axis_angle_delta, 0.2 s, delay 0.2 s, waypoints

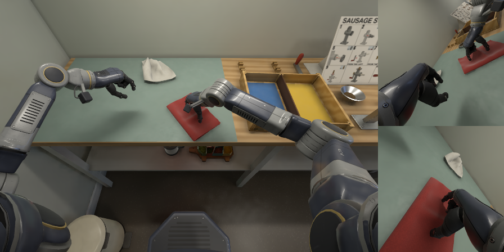R 563 -19 876, 0 1 -100, 84 54 1, 56, tips 13 -1 124, 15 96 125, 6 44 73, -10 41 65, -22 39 58. L 578 240 990, 25 -25 -94, -62 70 -35, 16, tips 15 -25 124, 15 -69 125, 6 -44 74, -10 -40 66, -22 -39 60. Base. Head 0 55. Camera 106 1 1430, 57 0 -82, 0 -100 0

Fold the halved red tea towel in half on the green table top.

right position: -1.6 -0.5 -0.3; rotation: -0.03 0.03 -1.00 13.5; gripper: 5.5; thumb: 0.1 0.0 0.0; index: 0.0 -0.2 0.1; middle: 0.0 0.0 0.0; ring: 0.0 0.0 0.0; little: 0.0 0.0 0.0
left position: 0.0 0.0 0.0; gripper: 1.6; thumb: 0.0 0.1 0.0; index: 0.0 0.0 0.0; middle: 0.0 0.0 0.1; ring: 0.0 0.0 0.1; little: 0.0 0.0 -0.1
base: 0.0 0.0 0.0
